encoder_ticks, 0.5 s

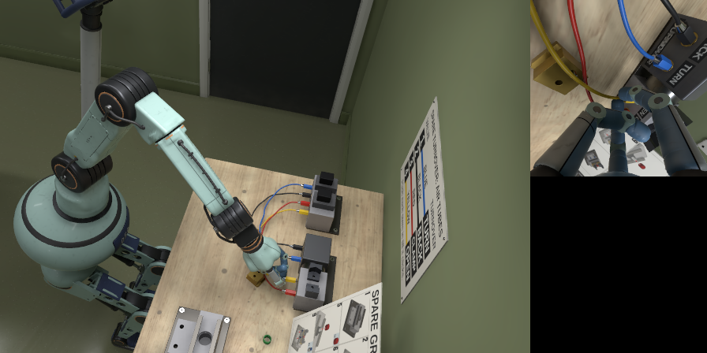R joints 26 14 105 40 24 -52, 535 -214 47, 54 -6 -84, 84 -7 55, 15, tips 0 28 102, 8 4 145, -9 3 145. Torso joints 177. Camera 453 -812 1137, 1 65 -76, 99 10 10
2348,2213,3243,2499,2318,1451,15,0,28,102,8,4,145,-9,3,145,177

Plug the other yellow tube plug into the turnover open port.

2342,2226,3217,2472,2327,1482,12,0,28,100,-6,-3,137,6,-3,137,177
